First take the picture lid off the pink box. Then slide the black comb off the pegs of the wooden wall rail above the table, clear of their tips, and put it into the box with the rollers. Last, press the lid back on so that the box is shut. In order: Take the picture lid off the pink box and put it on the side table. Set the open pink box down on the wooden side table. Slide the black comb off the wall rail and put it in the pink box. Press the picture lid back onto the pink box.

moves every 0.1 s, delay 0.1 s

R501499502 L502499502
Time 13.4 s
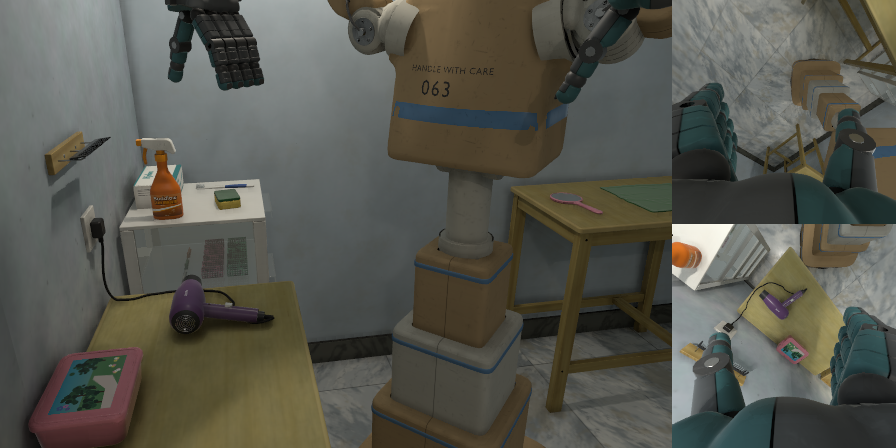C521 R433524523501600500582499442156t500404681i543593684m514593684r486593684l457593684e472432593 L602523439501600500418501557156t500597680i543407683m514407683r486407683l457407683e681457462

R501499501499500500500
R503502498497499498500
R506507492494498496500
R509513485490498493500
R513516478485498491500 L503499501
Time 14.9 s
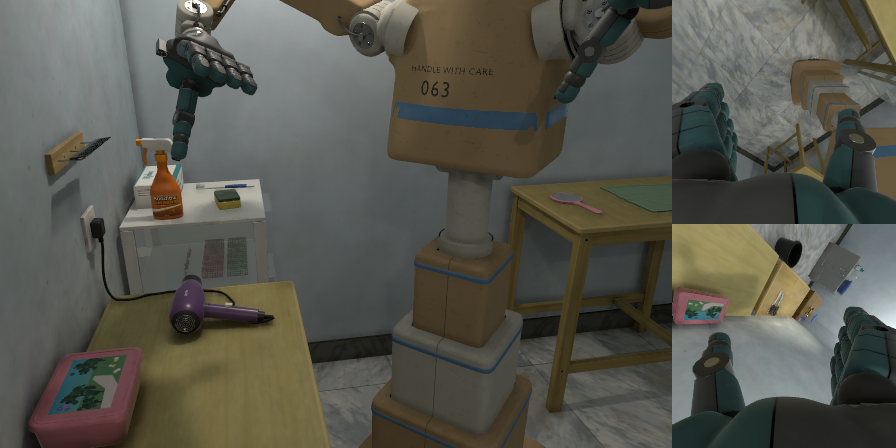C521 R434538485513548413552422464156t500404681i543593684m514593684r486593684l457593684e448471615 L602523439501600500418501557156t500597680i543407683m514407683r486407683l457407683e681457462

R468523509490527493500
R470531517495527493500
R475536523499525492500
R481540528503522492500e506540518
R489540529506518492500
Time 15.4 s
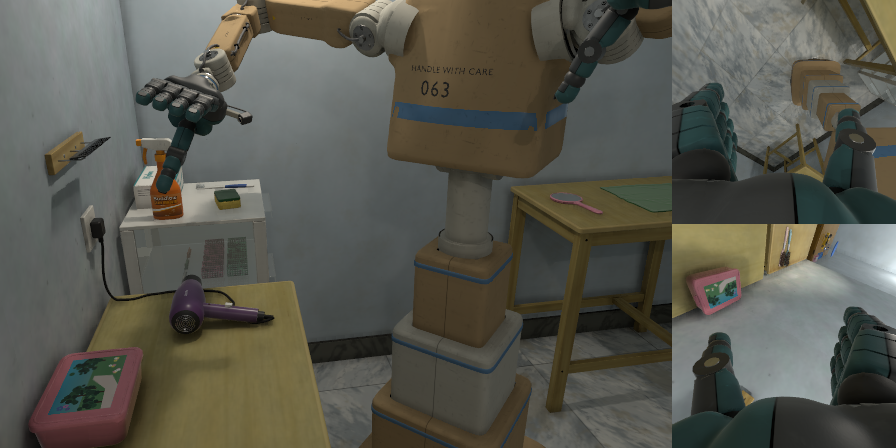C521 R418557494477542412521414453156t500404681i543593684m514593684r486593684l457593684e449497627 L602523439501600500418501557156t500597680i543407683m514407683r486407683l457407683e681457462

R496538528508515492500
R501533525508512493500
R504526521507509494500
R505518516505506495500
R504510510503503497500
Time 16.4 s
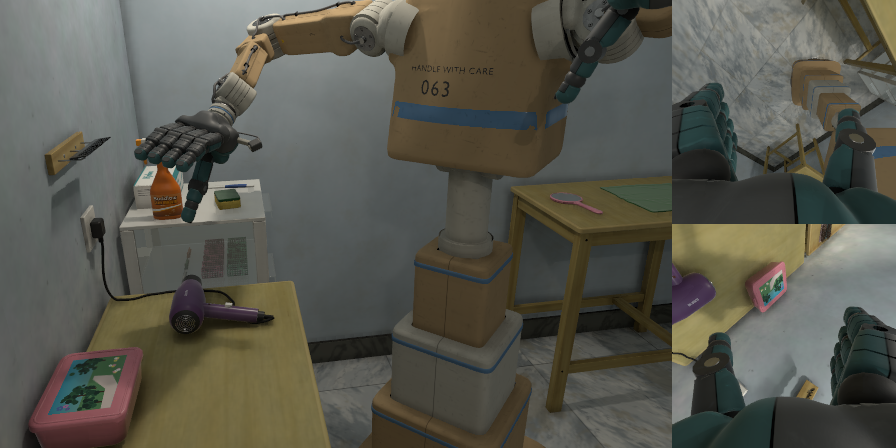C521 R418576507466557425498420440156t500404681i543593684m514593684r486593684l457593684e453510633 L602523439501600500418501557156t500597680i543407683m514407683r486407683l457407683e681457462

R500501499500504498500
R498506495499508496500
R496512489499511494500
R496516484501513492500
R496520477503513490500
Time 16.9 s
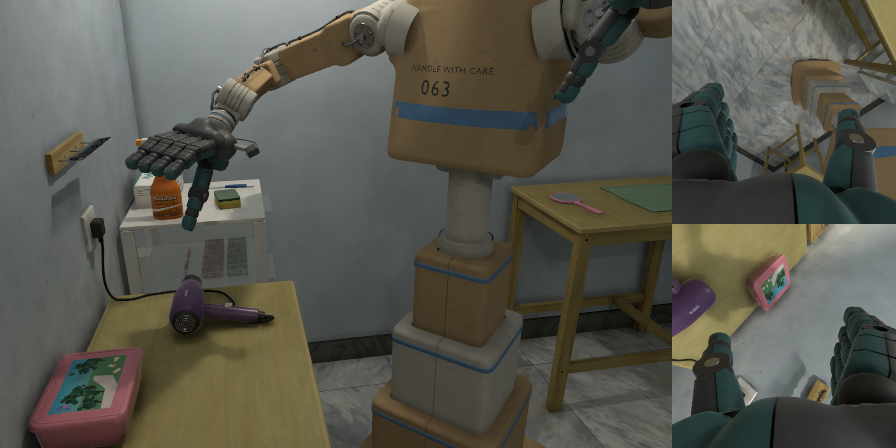C521 R416582502460561431481421441156t500404681i543593684m514593684r486593684l457593684e459539628 L602523439501600500418501557156t500597680i543407683m514407683r486407683l457407683e681457462

R496522470505512489500
R496522465507512488500
R497521463509511487500
R498520462509511487500
R498520463509511488500
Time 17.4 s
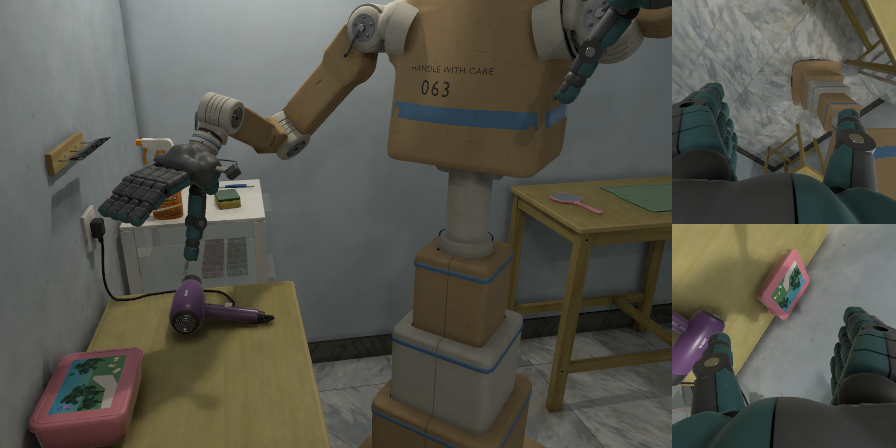C521 R414595483464578449452437439156t500404681i543593684m514593684r486593684l457593684e465572589 L602523438501600500418501557156t500597680i543407683m514407683r486407683l457407683e681457462

R499520463510510489500
R500521463511510489500
R499523463511511490500
R499526463511512491500
R498531466510512493500
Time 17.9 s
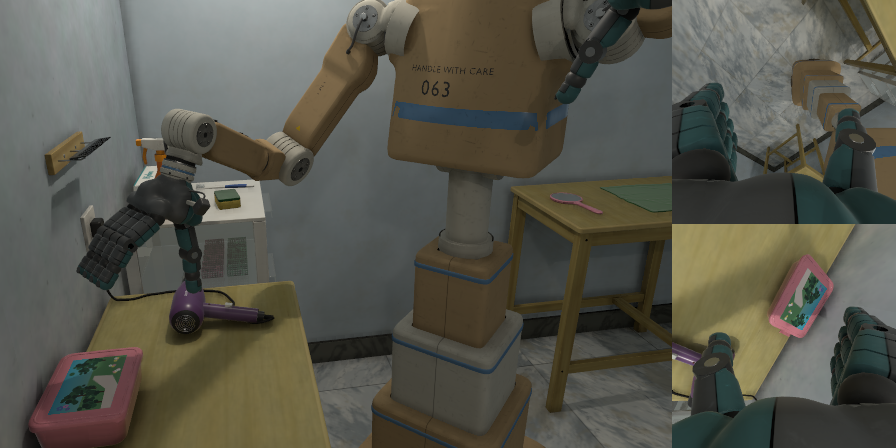C521 R414609462475593472429463440156t500404681i543593684m514593684r486593684l457593684e469572549 L602523438501600500418501557156t500597680i543407683m514407683r486407683l457407683e681457462

R496535470509511495500
R493535480507508497500
R490532489503504499500
R488528497501502501500
R489523501
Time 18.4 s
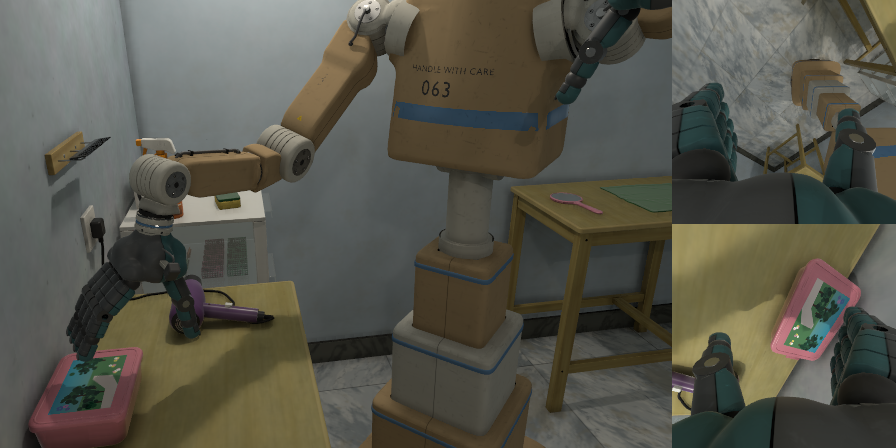C521 R412628451480597486420476445156t500404681i543593684m514593684r486593684l457593684e470564529 L602523438501600500418501557156t500597680i543407683m514407683r486407683l457407683e681457462

R491514503
R494505504
hold
R498499503
hold
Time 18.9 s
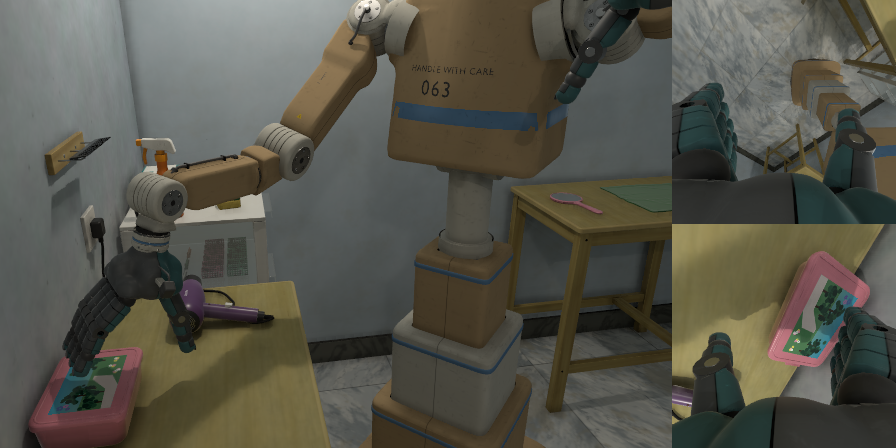C521 R410632451479597486420474445156t500404681i543593684m514593684r486593684l457593684e470563529 L602523438501600501418500557156t500597680i543407683m514407683r486407683l457407683e681457462

R499501502
R499503502
R500504502
R500503502
R500504502
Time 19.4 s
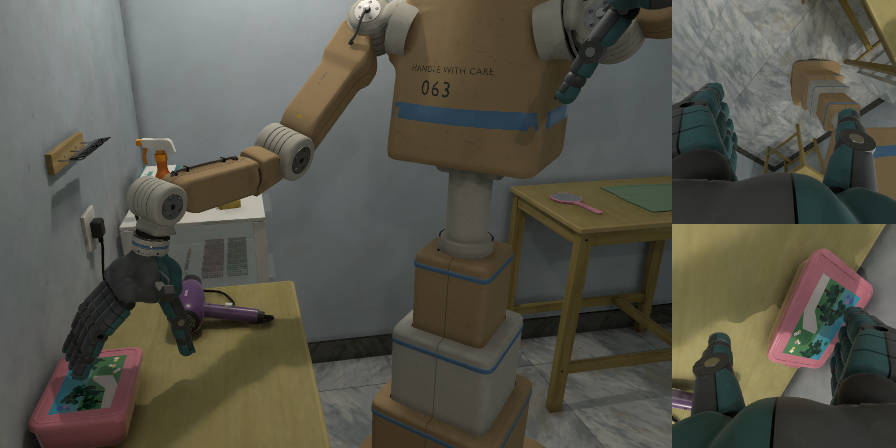C521 R409634451478597486420474446156t500404681i543593684m514593684r486593684l457593684e470563529 L602523438501600501418500557156t500597680i543407683m514407683r486407683l457407683e681457462

R500504502
R500504502
R500504501
R501504501
R501503502
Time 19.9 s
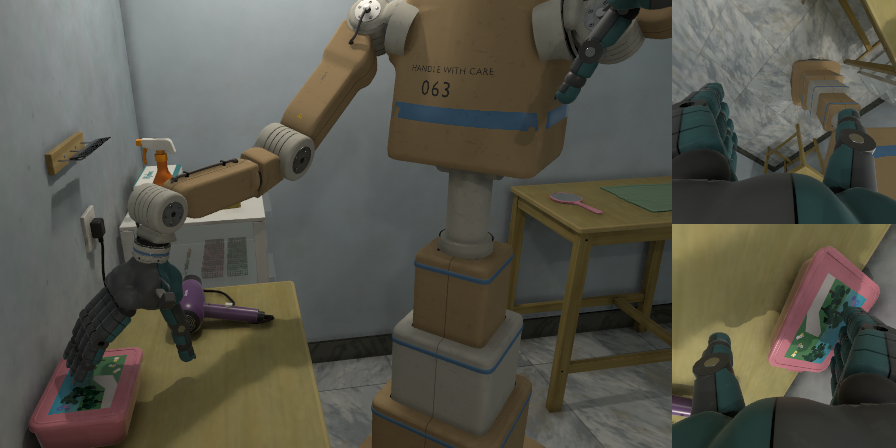C521 R409637451478597486420474446156t500404681i543593684m514593684r486593684l457593684e470563528 L602523438501600500418501557156t500597680i543407683m514407683r486407683l457407683e681457462

R500504503
R500504502
R500504501
R501504501
R501504502
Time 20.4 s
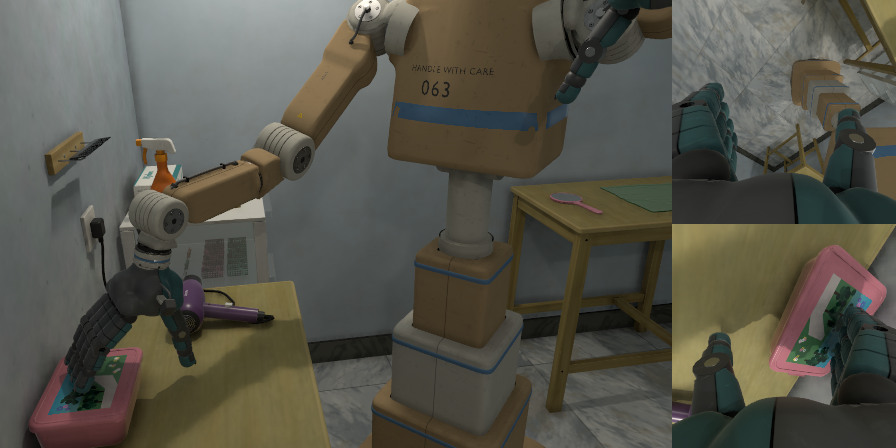C521 R409640451478597486420474446156t500404681i543593684m514593684r486593684l457593684e470563527 L602523438501600500418501557156t500597680i543407683m514407683r486407683l457407683e681457462

R500503502
R500504502
R501504502
R501504502
R501504502
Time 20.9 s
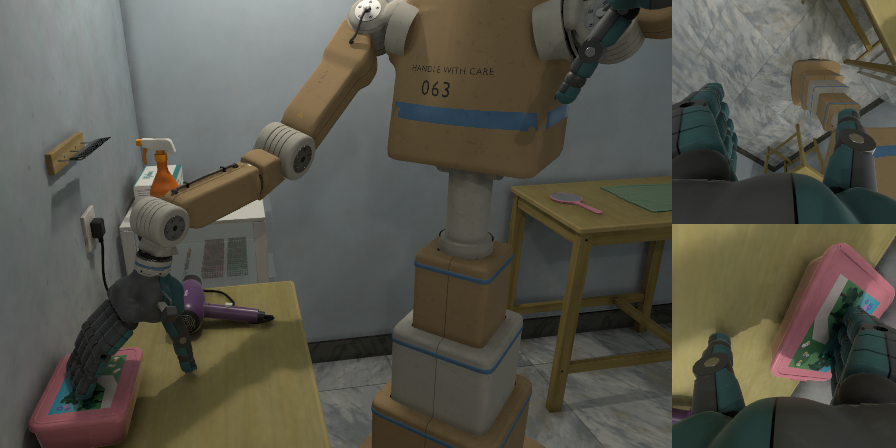C521 R409643451478596486420474446156t500404681i543593684m514593684r486593684l457593684e471562527 L602523438501600500418501557156t500597680i543407683m514407683r486407683l457407683e681457462

R501498502
hold
hold
hold
R500498503
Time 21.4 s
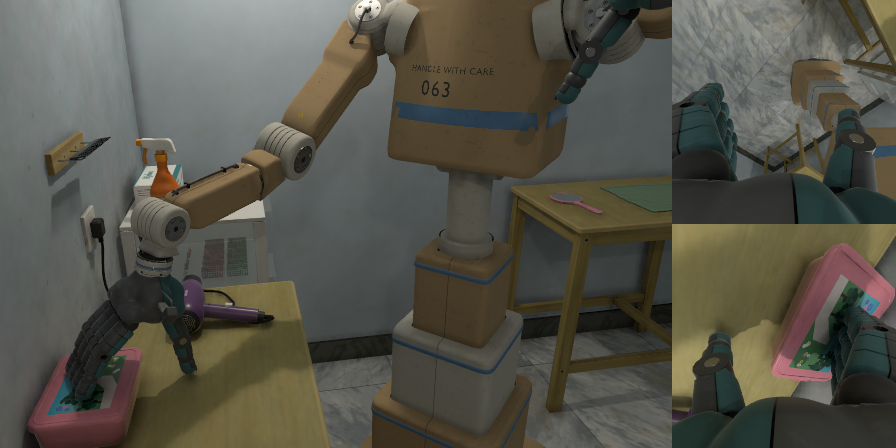C521 R409643451478596486420474446156t500404681i543594683m514594683r486594683l457594683e471562527 L602523438501600501418501557156t500597680i543407683m514407683r486407683l457407683e681457462

hold
hold
R501500502
R501501502
R505501505
R511501509500500499500
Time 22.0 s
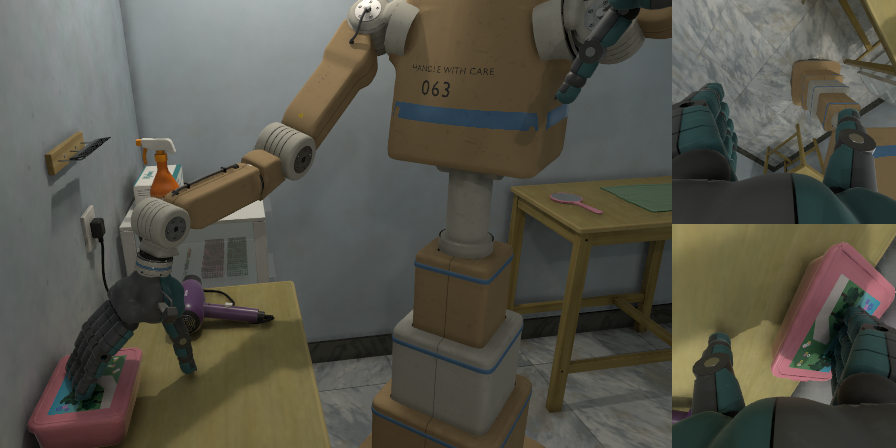C521 R410643451478596485420473446156t500404681i543594683m514594683r486594683l457594683e471563528 L602523438501600501418500557156t500597680i543407683m514407683r486407683l457407683e681457462

R518501514
R523501518
R527501520i500499501
R529501521i500498501m500499501r500499501l500499501
R529501521m500498501r500498501l500498501
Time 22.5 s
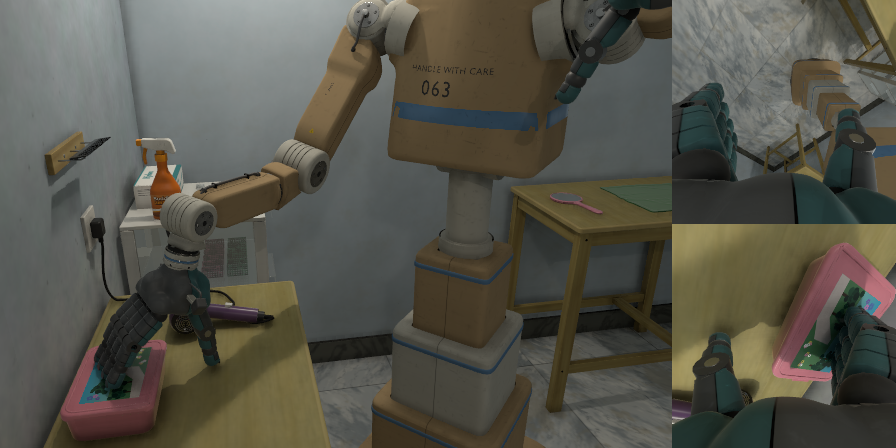C521 R422643459478596485420473446156t500404681i543594683m514594683r486594683l457594683e480576540 L602523438501600501418500557156t500597680i543407683m514407683r486407683l457407683e681457462

R529501521
R526501519
R521502516
R515502512
R510500508
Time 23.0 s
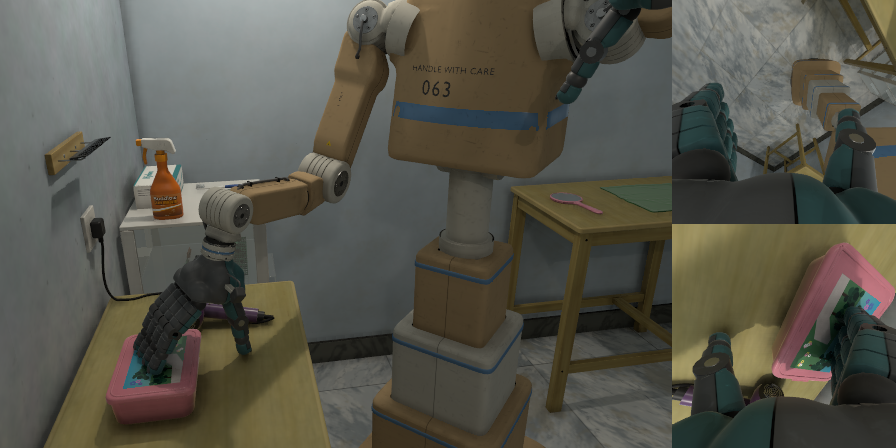C521 R434643467477596484421472446156t500404681i543594684m514594684r486594684l457594684e491584548 L603523439501600501418500557156t500597680i543407683m514407683r486407683l457407683e681457462

R506496505
R503492503i500498500m500498500r500498500l500498500
R500492501i500499500m500499500r500499500l500499500
Ri500501500m500501500r500501500l500501500
hold
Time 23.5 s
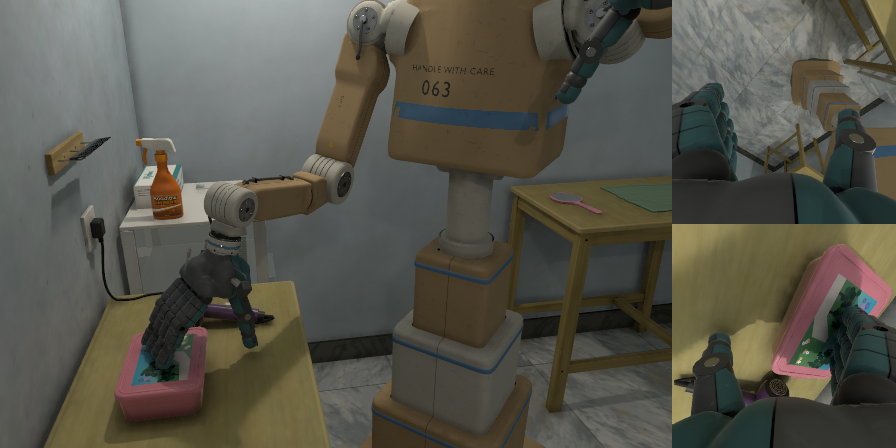C521 R436641468478597485420474446156t500404681i543592684m514592684r486592684l457592684e491584549 L602523438501600501418500557156t500597680i543407683m514407683r486407683l457407683e681457462

Ri500501500m500501500r500501500l500501500
hold
hold
R500498502
R500497503
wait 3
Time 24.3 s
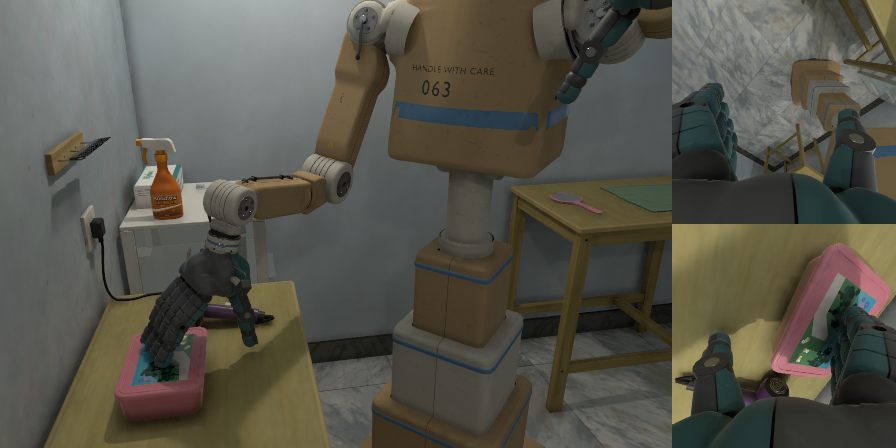C521 R436640469479597486420474446156t500404681i543593684m514593684r486593684l457593684e491584549 L602523438501600501418500557156t500597680i543407683m514407683r486407683l457407683e681457462

R496496498501504498500
R491492494501507496500
R486488490502510494500
R483488488502513493500
R482488486502514493500
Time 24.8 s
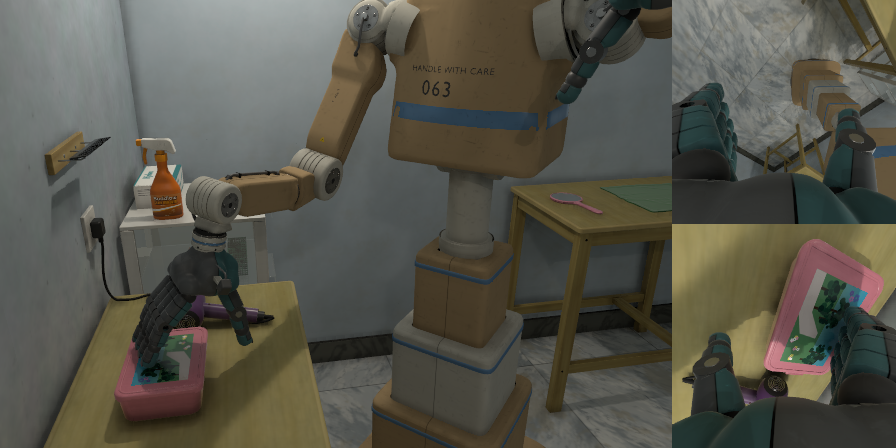C521 R430637464485598491411483458156t500404681i543593684m514593684r486593684l457593684e482578541 L602523438501600500418500557156t500597680i543407683m514407683r486407683l457407683e681457462

R481490487503514493500
R481491487503514493500
R482493488502513493500
R486495491501510495500
R490496494500507497500
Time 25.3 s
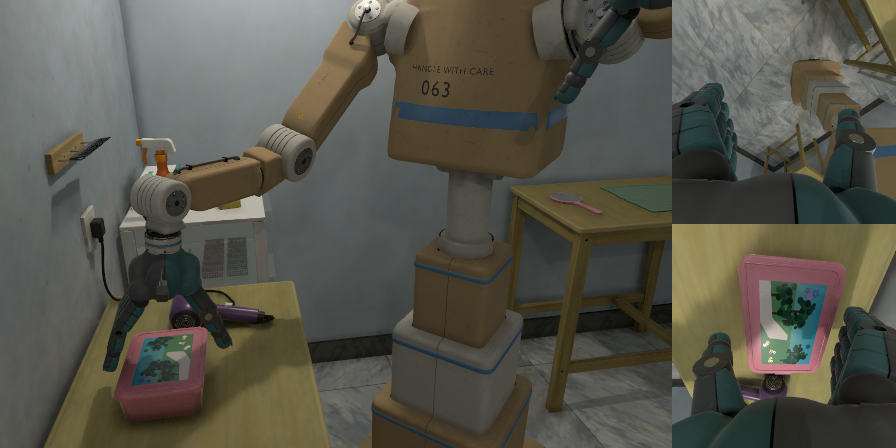C521 R421634457497600500402497480156t500404681i543593684m514593684r486593684l457593684e469561526 L602523438501600500418501557156t500597680i543407683m514407683r486407683l457407683e681457462

R495497498
hold
hold
hold
hold
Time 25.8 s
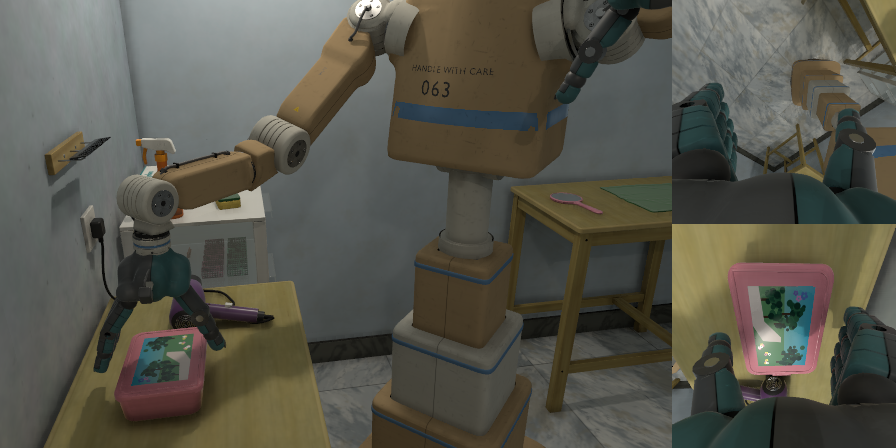C521 R419634456497600499401497483156t500404681i543593684m514593684r486593684l457593684e468558525 L602523438501600500418500557156t500597680i543407683m514407683r486407683l457407683e681457462

R502505500500500500500
R503512500t500502500i500497500m500497500r500497500l500497500
R502514501t500508500i500492500m500492500r500492500l500492500
R501511502t500512500i500489500m500489500r500489500l500489500
R501506502t500511499i500489499m500489499r500489499l500489499
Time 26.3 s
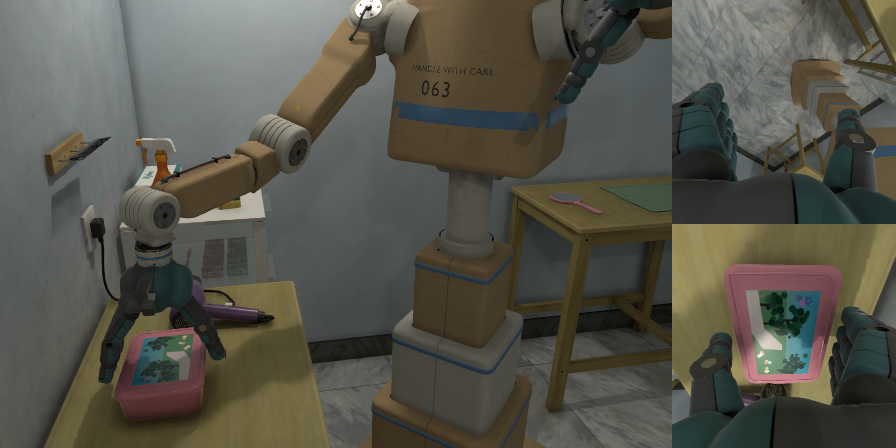C521 R420640456498600500401498483150t500410681i543586684m514586684r486586684l457586684e469557523 L602523438501600500418501557156t500597680i543407683m514407683r486407683l457407683e681457462

Rt500510499i500490499m500490499r500490499l500490499
Rt500499500i500502500m500502500r500502500l500502500
Rt500509504i500500502m500500502r500500502l500500502
Rt500521507i500495503m500495503r500495503l500495503
Rt500527506i500490503m500490503r500490503l500490503
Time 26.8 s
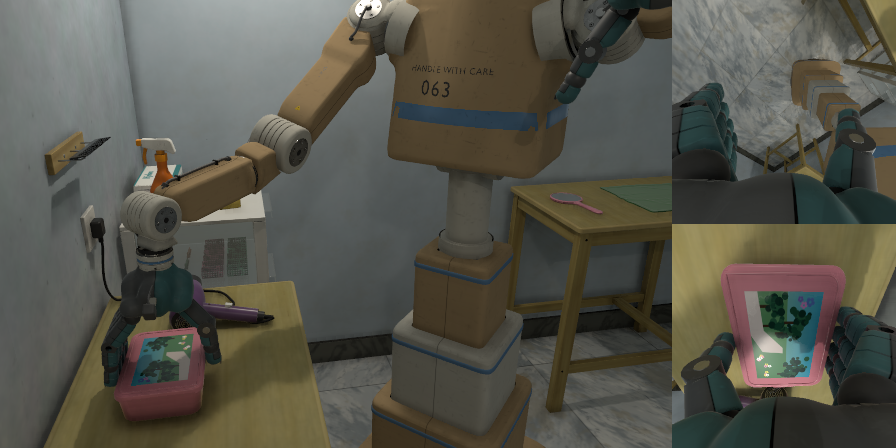C521 R420640456497600500401497483140t500417682i543582684m514582684r486582684l457582684e469558523 L602523438501600500418501557156t500597680i543407683m514407683r486407683l457407683e681457462

Rm500490502r500490502l500489502
Rt500525503i500488502m500487502r500487502l500487502
hold
Rm500488502r500488502
hold
R501498503
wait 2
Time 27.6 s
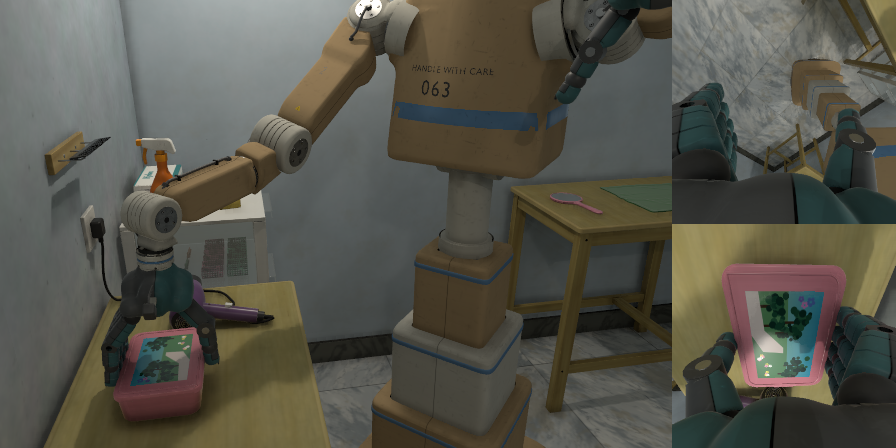C521 R420640456497600499401497483138t500418682i543581684m514581684r486581684l457581684e469558523 L602523438501600501418501557156t500597680i543407683m514407683r486407683l457407683e681457462

hold
hold
L500501503501500502500
L494503505502499504500
L488506506504498507500
L481508508506497510500
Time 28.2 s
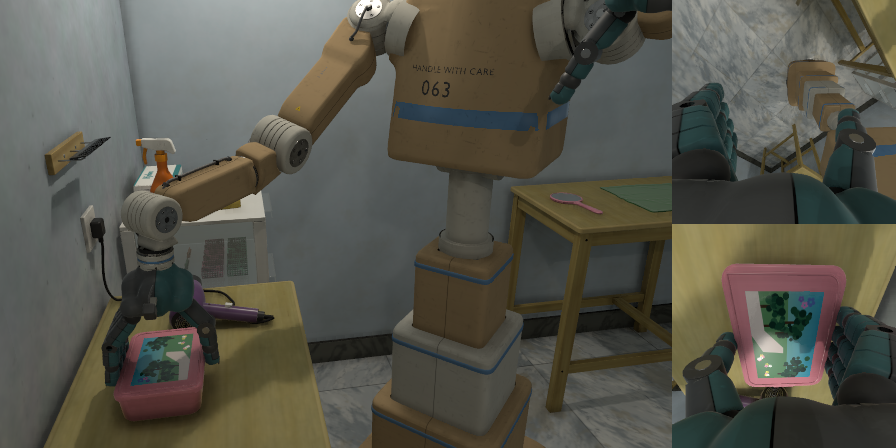C521 R420640456497600499401497483138t500418682i543581684m514581684r486581684l457581684e469558523 L598525439495600504417494556156t500597680i543407683m514407683r486407683l457407683e681458461

L474509508508495514500
L469509508509493516500e500510491
L465508509511492518500e499508492
L461505508512489520500e501513490
L458502505514486522500e503519488
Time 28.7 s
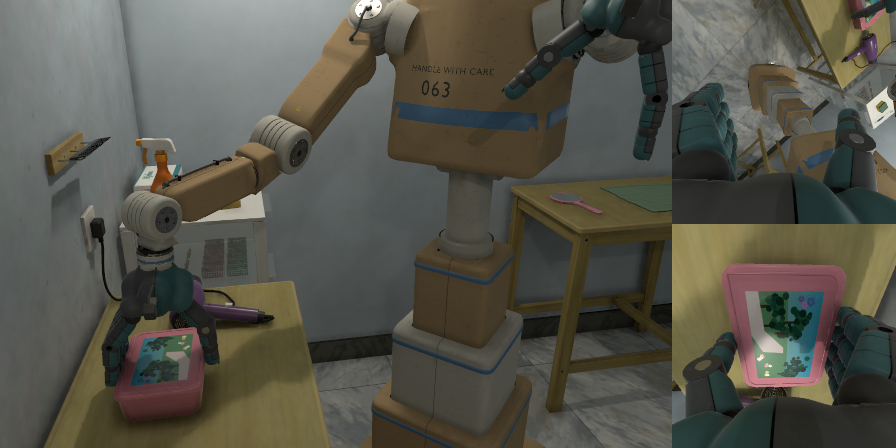C521 R420640456497600500401497483138t500418682i543581684m514581684r486581684l457581684e469558523 L579531443465591520418459540156t500597680i543407683m514407683r486407683l457407683e682464456

L458498500515484523500e503521489
L459495494516481524500e505524490
L462492486516478524500e506526491
L467491478517475523500e508528492
L475491470518472522500e507529497
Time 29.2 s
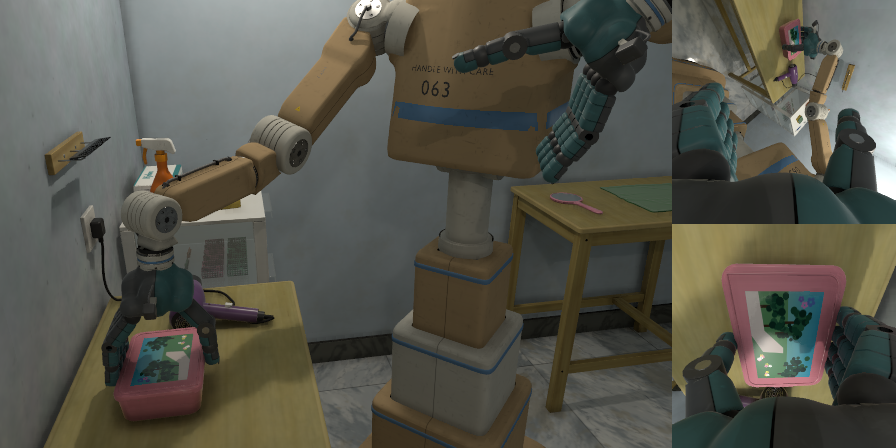C521 R420640456497600499401497483138t500418682i543581684m514581684r486581684l457581684e469558523 L556529437423560523437423493156t500597680i543407683m514407683r486407683l457407683e684477451

L484494462518471521500e510529498
L494497455517469519500e509528501
L504502451516468516500
L514507450516468514500
L523514450515469512500
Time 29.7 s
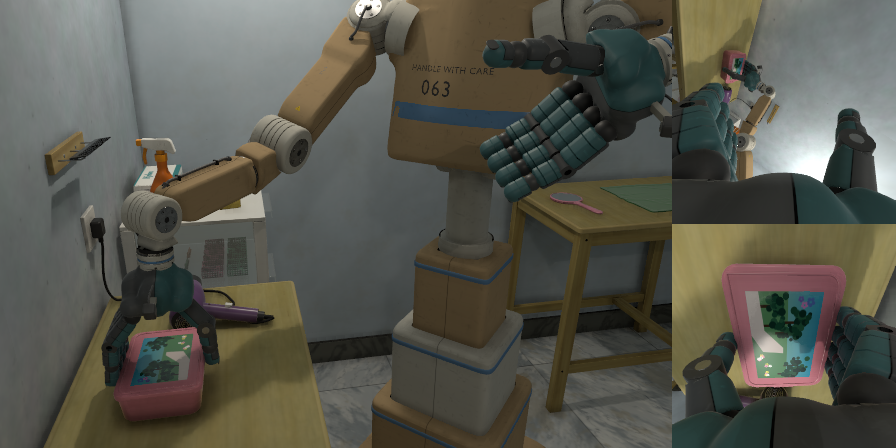C521 R420640456497600499401497483138t500418682i543581684m514581684r486581684l457581684e469558523 L551529411405529487484420442156t500597680i543407683m514407683r486407683l457407683e689492452

L530518452514470509500
L535520458513471507500
L538523464512473506500
L539523471511476504500
L537521478509479503500
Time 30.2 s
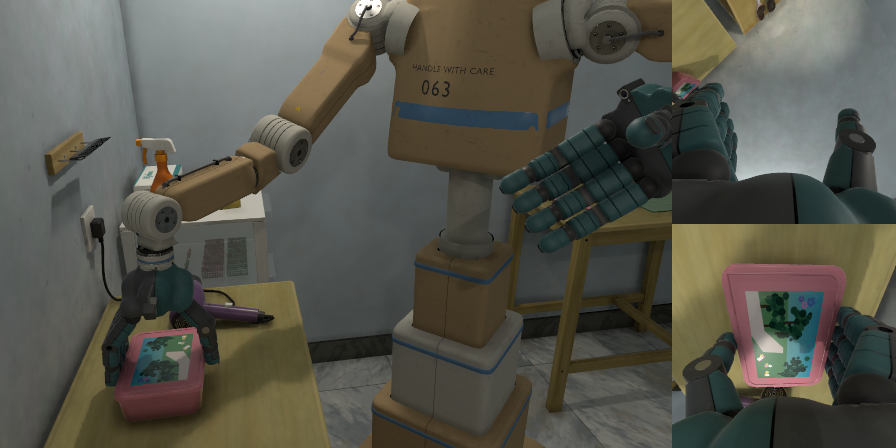C521 R420640456497600499401497483138t500418682i543581684m514581684r486581684l457581684e469558523 L568542387418524448528437427156t500597680i543407683m514407683r486407683l457407683e694503457

L533517484507483502500
L527513490505487501500
L520508494504491500500
L512503498502495499500
L506499501501498499500
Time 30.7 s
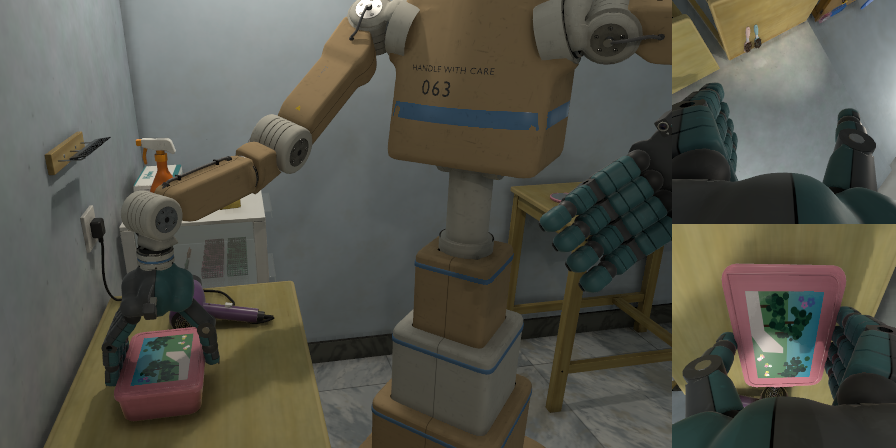C521 R420640456497600500401497483138t500418682i543581684m514581684r486581684l457581684e469558523 L579551380430528434544444430156t500597680i543407683m514407683r486407683l457407683e696506460

hold
hold
hold
hold
R503487503 L502497505503498503500
R506474503 L500499508507497506500
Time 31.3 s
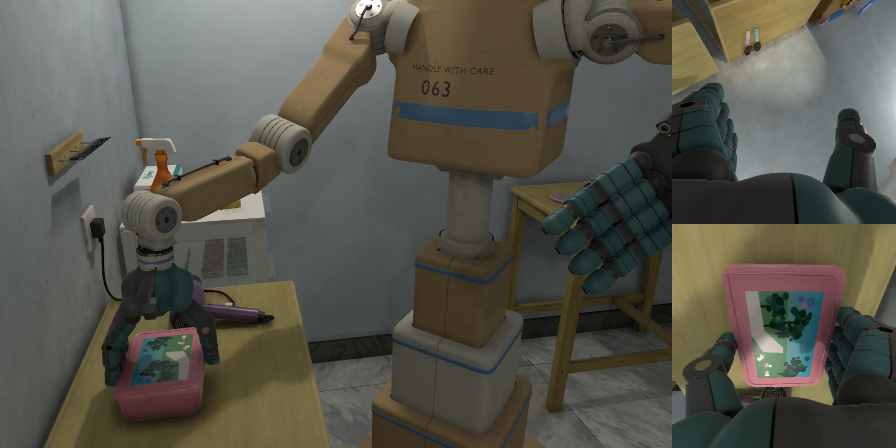C521 R420640456497600500401497483138t500418682i543581684m514581684r486581684l457581684e469559524 L579551380431528434545445430156t500597680i543407683m514407683r486407683l457407683e696506460

R509462501500499500500 L499501510512495509500
R512455499500496500500 L497503512516493511500
R516454494500492500500 L495506513520491513500
R520457489501489499500 L493509513523491515500
R522465484501485499500 L492512513524491515500
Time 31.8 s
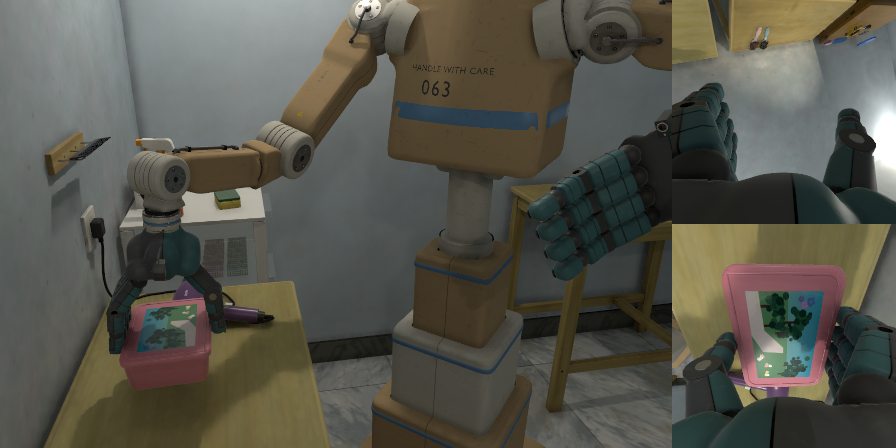C521 R427619454496600498403496475138t500418682i543581684m514581684r486581684l457581684e471561525 L576554384433534433563478426156t500597680i543407683m514407683r486407683l457407683e695521462

R523474481501482500500 L491513513525491515500
R522483481501482500500 L489515513526492514500
R521488480501482499500 L488516512526493513500
R520492481501482499500 L487517510526494513500
R520492480500482500500 L485517509527494513500
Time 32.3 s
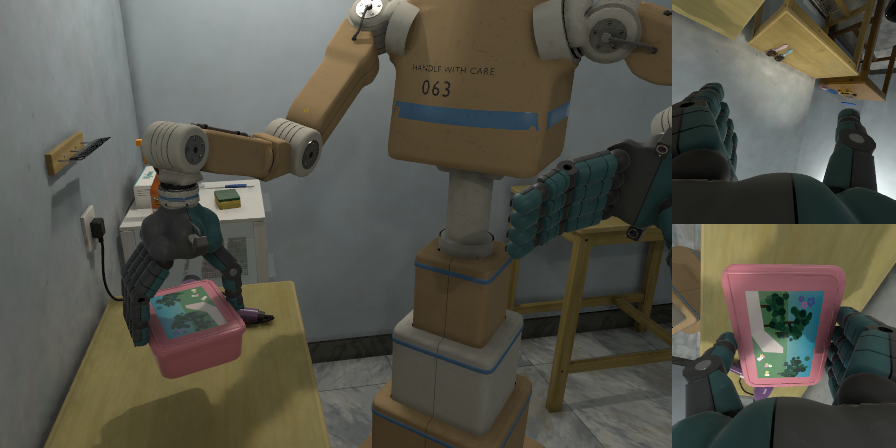C521 R438609443498600499416498445138t500418682i543581684m514581684r486581684l457581684e476557516 L570564390433546442574530439156t500597680i543407683m514407683r486407683l457407683e688541463

R521493480500482500500 L484518509527494513500
R520492480500483500500 L482518509527495513500
R520492481499483500500 L482518507527495512500
R520492481499482500500 L480517506528495511500
R521493481500482500500 L479517507528495511500
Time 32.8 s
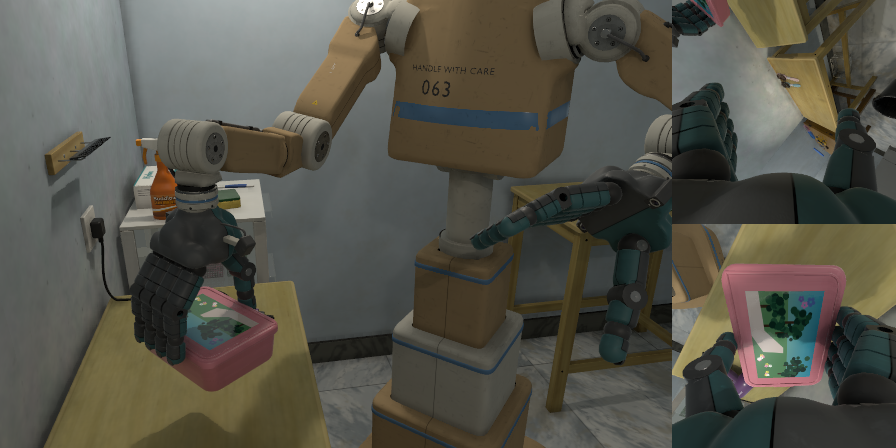C521 R449607431499600498440498420138t500418682i543581684m514581684r486581684l457581684e482552507 L560575393426555460566570475156t500597680i543407683m514407683r486407683l457407683e675558463

R520493481500483501500 L478517506528495511500
R520492481500482501500 L477518506528495511500
R521492481499482500500 L476518506528495511500
R520492482499483500500 L475517506528495510500
R519492483500484500500 L474516506528496510500
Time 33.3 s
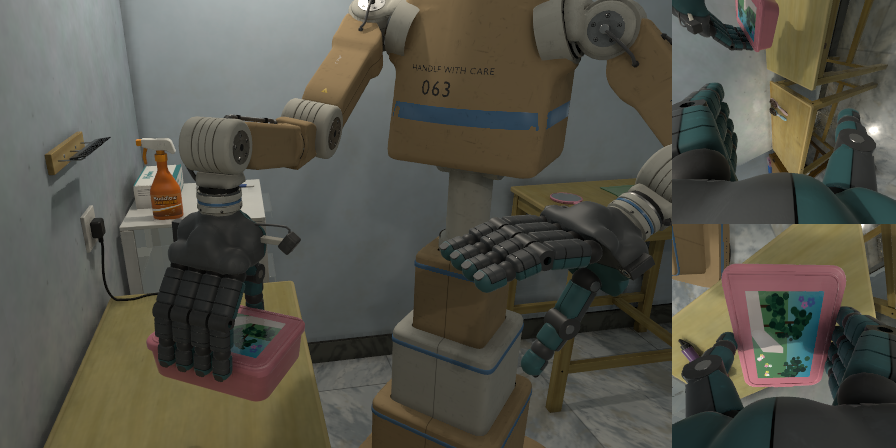C521 R460604419499600498470498405138t500418682i543581684m514581684r486581684l457581684e487543499 L547586396418554482550583524156t500597680i543407683m514407683r486407683l457407683e658572463

R515493487500487500500 L473517506528496510500
R511495492499491500500 L474517507528496509500
R506496498499495500500 L473517508528496509500
L471516508528496509500
L471517509529496508500
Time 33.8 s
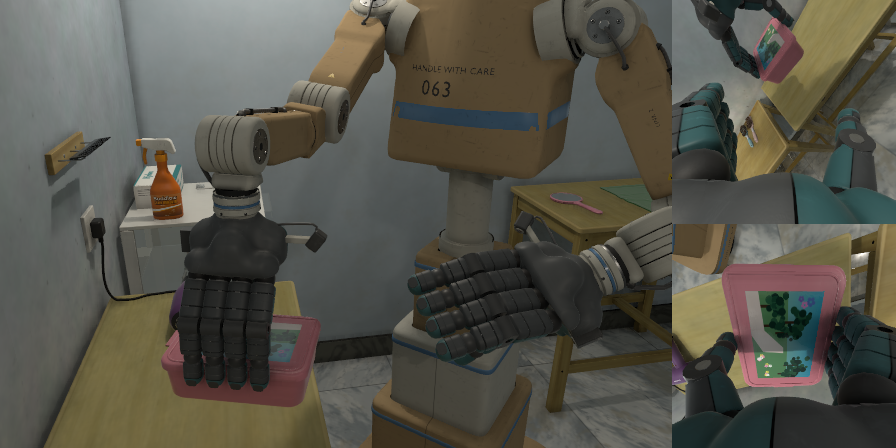C521 R465602412499600498488497401138t500418682i543581684m514581684r486581684l457581684e490536494 L532596400410543502532565569156t500597680i543407683m514407683r486407683l457407683e640580464

L471517509529496508500
Rm500489502r500489502l500489502 L472517510528495508500
L472518510528495508500
L472518510528495507500
L473518510527495507500
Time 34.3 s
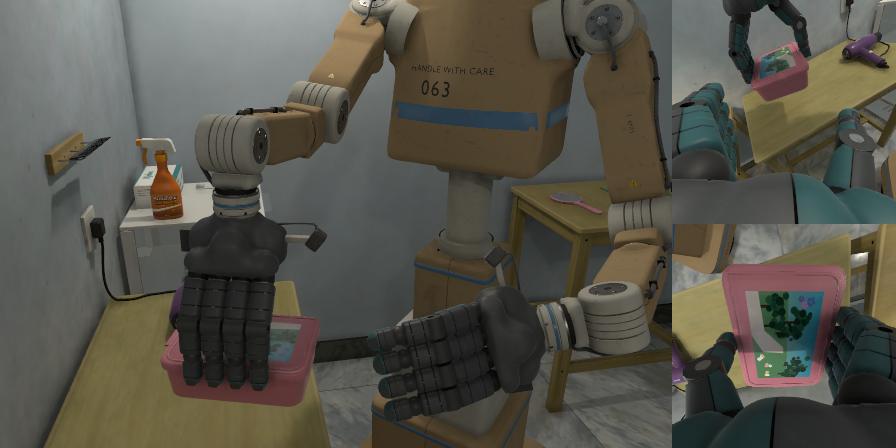C521 R465602412499600497488497401138t500418682i543581684m514581684r486581684l457581684e490537494 L516606405404523513519522596156t500597680i543407683m514407683r486407683l457407683e623583466

L477515509523495506500
L481513508519496504500
L487508506514497503500
L491505504509497502500
L496502503504498500500
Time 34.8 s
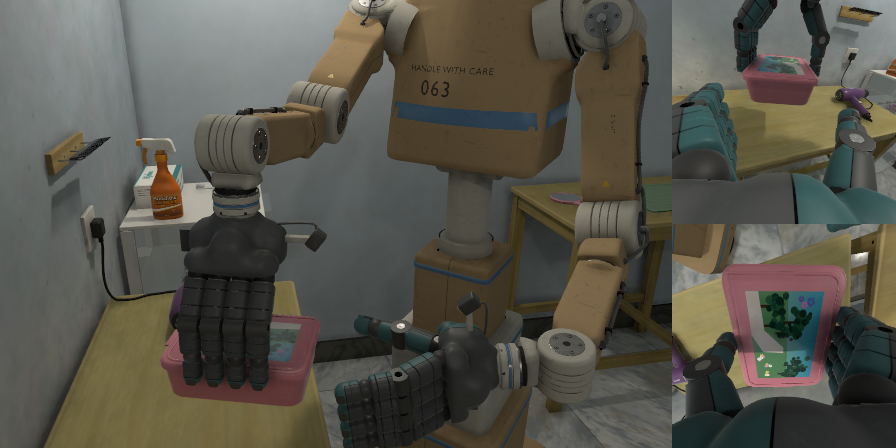C521 R465602412500600497488497401138t500418682i543581684m514581684r486581684l457581684e490537494 L506614408401509513511486598156t500597680i543407683m514407683r486407683l457407683e614584468

L499499502
hold
hold
hold
hold
L500496503
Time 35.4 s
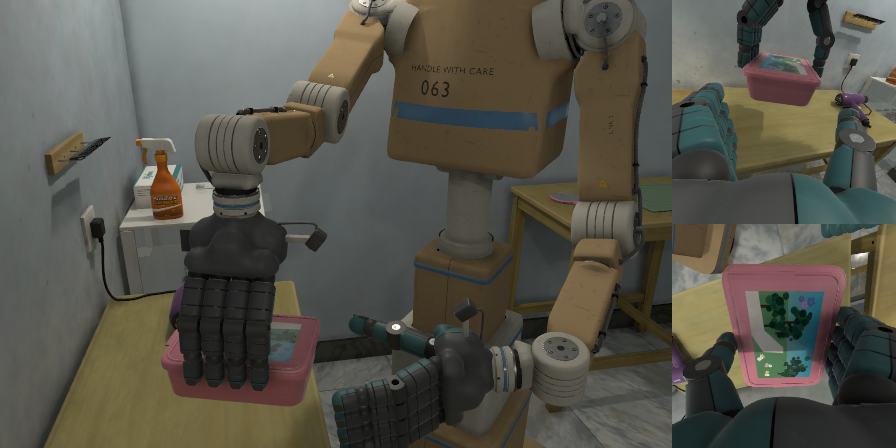C521 R465602412500600497488497401138t500418682i543581684m514581684r486581684l457581684e490537494 L505615408401509512510484598156t500597680i543407683m514407683r486407683l457407683e614584468

hold
hold
hold
L490498502
L480499502500501501500
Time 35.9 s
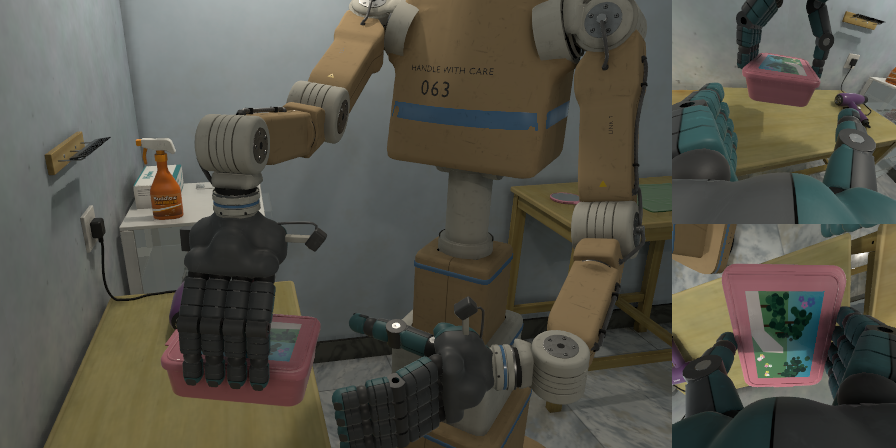C521 R465602412500600497488497401138t500418682i543581684m514581684r486581684l457581684e490537494 L504614409401509512510484598156t500597680i543407683m514407683r486407683l457407683e613584468

L473500502
L471500502
L471499503
L473499503
L477500502
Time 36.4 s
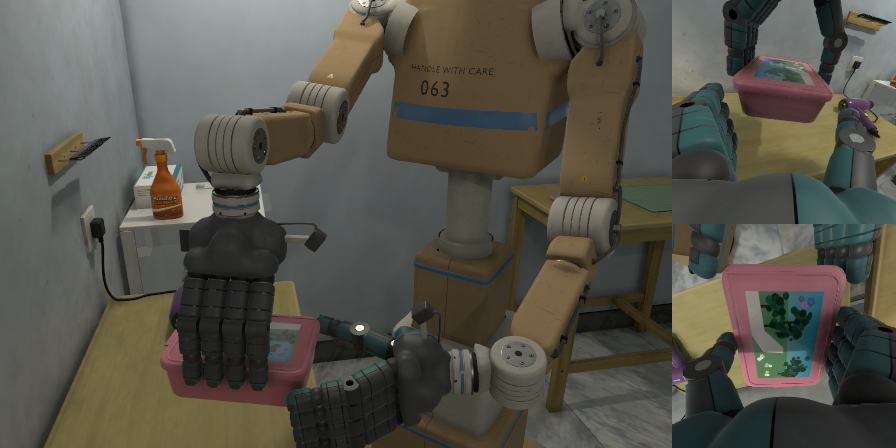C521 R465602412500600497488497401138t500418682i543581684m514581684r486581684l457581684e490537494 L489615409401508513511483598156t500597680i543407683m514407683r486407683l457407683e600580464

L481499502
L490498502
hold
L501498502
Lt500497500i500503500m500503500r500503500l500503500
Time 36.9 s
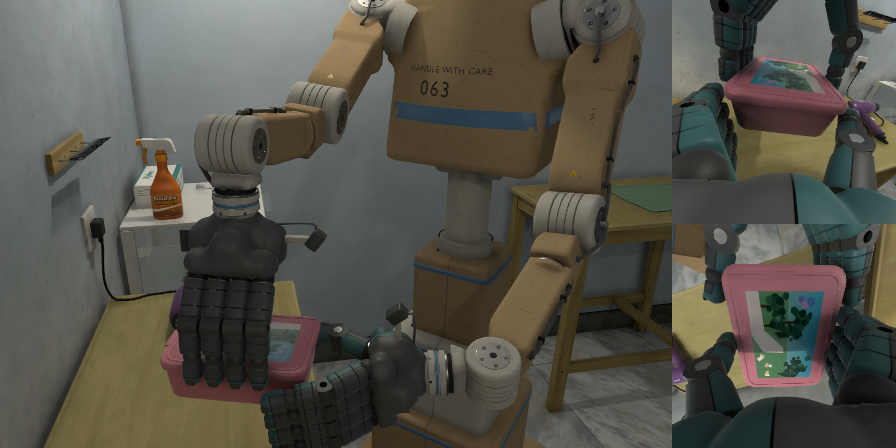C521 R465602412500600497488497401138t500418682i543581684m514581684r486581684l457581684e490537494 L483616409401508513511484598156t500597680i543407683m514407683r486407683l457407683e596579463

Lt500491500i500508500m500508500r500508500l500508500
Lt500488500i500512500m500512500r500512500l500512500
Lt500489500i500511500m500511500r500511500l500511500
Lt500490499i500511500m500511500r500511500l500511500
Lt500490500i500511500m500511500r500511500l500511500
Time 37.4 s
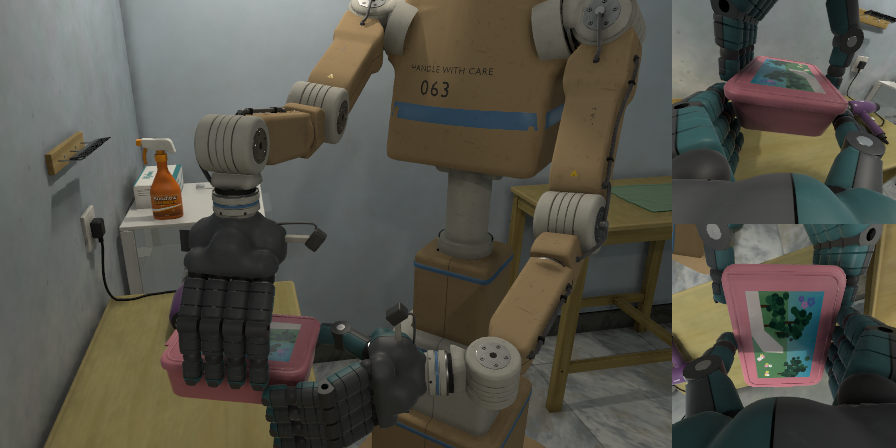C521 R465602412500600497488497401138t500418682i543581684m514581684r486581684l457581684e490537494 L483616409401508513511484598137t500584681i543421684m514421684r486421684l457421684e596579463

Lt500498500i500511500m500511500r500511500l500511500
Lt500505500i500511500m500498500r500511500l500511500
Lt500505500i500497500r500511500l500511500
Lr500512500l500512500
hold
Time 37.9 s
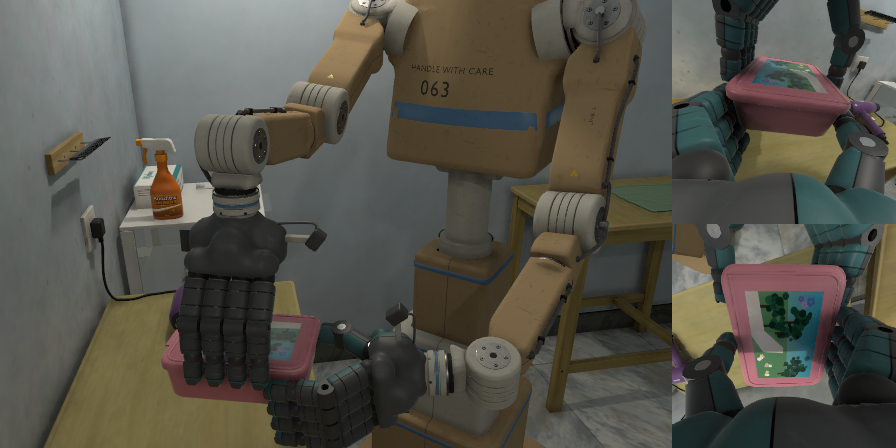C521 R465602413500600498488498401138t500417682i543581684m514581684r486581684l457581684e490537494 L483616409401508512511483598132t500587680i543429684m514429684r486429684l457429684e595578463

hold
hold
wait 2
Li500499500m500499500r500499500l500499500
Lt500488503i500503500m500503500r500503500l500503500
Lt500477505i500508501m500508501r500508501l500508501
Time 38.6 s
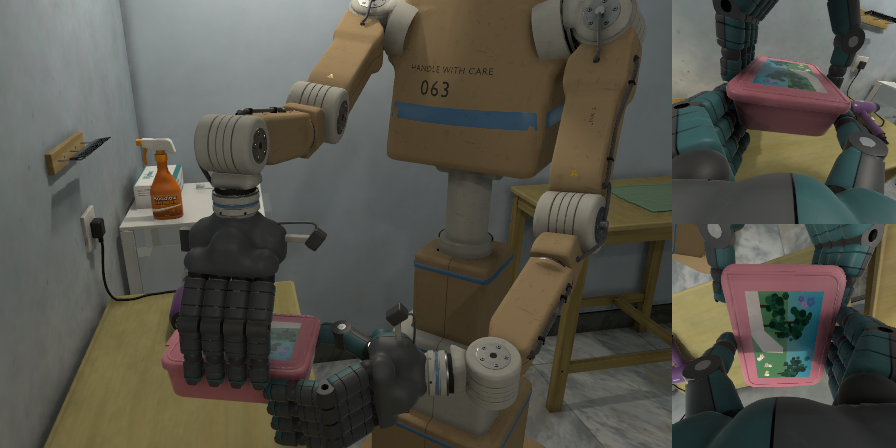C521 R465602413500600498488498401138t500417682i543581684m514581684r486581684l457581684e490537494 L483616409401508512511483598133t500587680i543429684m514429684r486429684l457429684e595578463

Lt500469505i500512501m500513501r500512501l500512501
Lt500473504i500513501m500514501
Li500514501m500515501r500513501l500513501
Li500515501m500513501
hold
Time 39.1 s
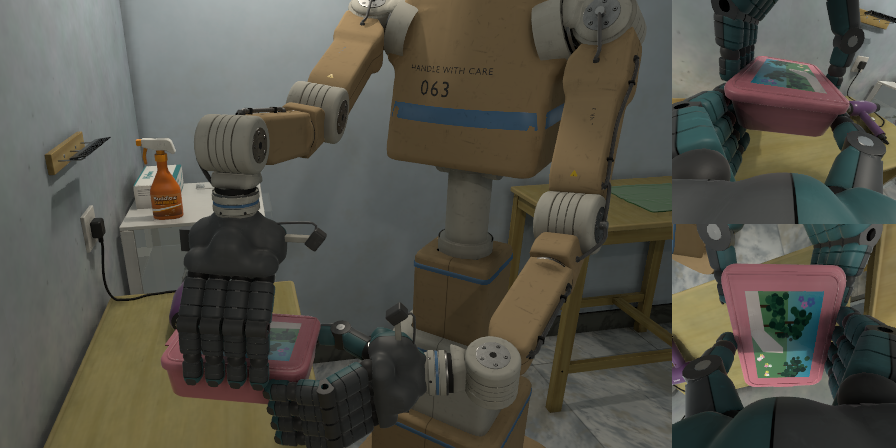C521 R465602412500600497488497401138t500417682i543581684m514581684r486581684l457581684e490537494 L483616409401508512511483598125t500580682i543429684m514429684r486429684l457429684e596579463

hold
L501497503
hold
hold
R501498504 Lt500482503i500511501m500510501r500510501l500510501
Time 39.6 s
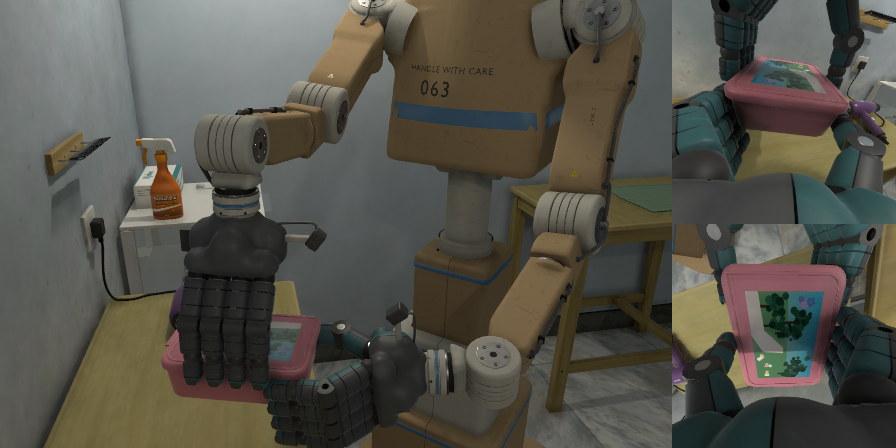C521 R465602412500600497488497401138t500417682i543581684m514581684r486581684l457581684e490537494 L483616409401508512511483598125t500580682i543429684m514429684r486429684l457429684e596579463

Lt500494501i500504500m500503500r500503500l500503500
Lt500501500i500499500m500499500r500499500l500499500
Lt500501500i500499500m500499500r500499500l500499500
Lt500501500i500498500m500498500r500498500l500498500
Lt500502500i500498500m500498500r500498500l500498500
Lt500506500i500493500m500493500r500494500l500494500
Lt500513500i500488501m500486501r500488501l500488501
